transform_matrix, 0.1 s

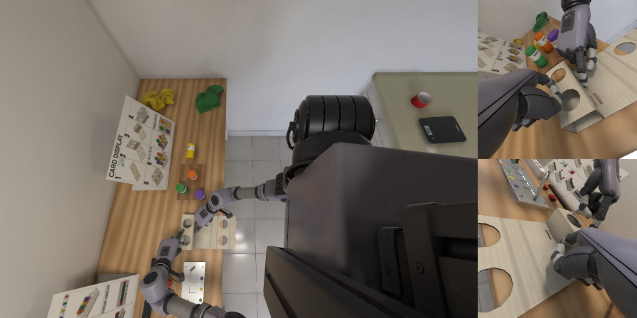R 334 -44 880, 7 8 -99, 68 73 10, 0, tips 33 78 94, 26 109 122, 5 40 64, -11 38 59, -27 36 54. L 427 77 937, -1 1 -100, -15 99 1, 0, tips 33 -78 95, 26 -108 122, 5 -40 64, -11 -37 59, -27 -36 54. Base. Camera 167 -53 1854, 5 -33 -94, -99 -14 0
right matrix: -0.733 0.676 0.069 0.334 0.680 0.729 0.079 -0.044 0.003 0.105 -0.995 0.880; gripper: 0.000; thumb: 0.033 0.078 0.094; index: 0.026 0.109 0.122; middle: 0.005 0.040 0.064; ring: -0.011 0.038 0.059; little: -0.027 0.036 0.054
left matrix: -0.988 -0.152 -0.006 0.427 -0.152 0.988 0.007 0.077 0.005 0.008 -1.000 0.937; gripper: 0.000; thumb: 0.033 -0.078 0.095; index: 0.026 -0.108 0.122; middle: 0.005 -0.040 0.064; ring: -0.011 -0.037 0.059; little: -0.027 -0.036 0.054
base: 0.000 0.000 0.000

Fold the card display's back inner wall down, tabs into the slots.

right matrix: -0.730 0.679 0.069 0.333 0.683 0.726 0.077 -0.044 0.002 0.103 -0.995 0.883; index: 0.026 0.113 0.120; middle: 0.005 0.039 0.065; ring: -0.011 0.037 0.059
left matrix: -0.988 -0.154 -0.005 0.433 -0.154 0.987 0.036 0.078 0.000 0.037 -0.999 0.931; index: 0.026 -0.105 0.123; middle: 0.005 -0.041 0.064
